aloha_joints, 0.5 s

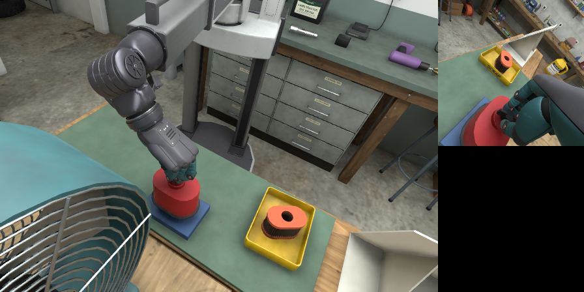R joints 0 91 251 35 -86 -85, 781 112 159, 2 -4 -100, 10 99 -3, 10, tips 14 34 122, 23 60 122, 6 59 123, -8 29 64, -17 31 56. Torso joints 706. Camera 1111 240 610, -70 -10 -71, -28 95 13
[-0.009, 1.595, 0.251, 0.607, -1.509, -1.477, 0.11, 0.014, 0.034, 0.122, 0.023, 0.060, 0.122, 0.006, 0.059, 0.123, -0.008, 0.029, 0.064, -0.017, 0.031, 0.056, 0.706]

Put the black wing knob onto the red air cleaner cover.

[-0.009, 1.591, 0.249, 0.605, -1.493, -1.462, 0.00, 0.016, 0.051, 0.115, 0.022, 0.054, 0.120, 0.006, 0.050, 0.119, -0.008, 0.029, 0.063, -0.017, 0.031, 0.057, 0.706]
